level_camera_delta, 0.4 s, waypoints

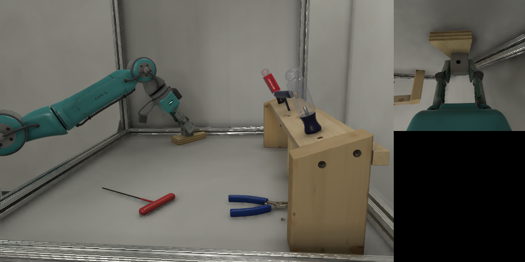R -40 195 994, 54 80 25, -42 0 91, 35. Camera 243, -1 21 98, 100 4 0

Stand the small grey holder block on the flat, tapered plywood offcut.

R500502501500500500523
